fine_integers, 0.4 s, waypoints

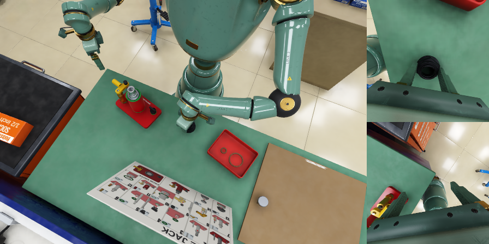R 390 -310 132, 0 0 -100, -60 -80 0, 110. L 386 160 19, 0 0 -100, 100 -2 0, 51. Base. Camera 660 321 853, -30 -21 -93, -58 81 1
38968,-31036,13205,29774,-9967,-17,11000,38579,15981,1940,22374,22021,-29,5145,0,0,0

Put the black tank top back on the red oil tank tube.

38984,-31042,13195,29768,-9960,-22,11000,38531,16028,1884,22370,22026,-32,4248,-1,0,0
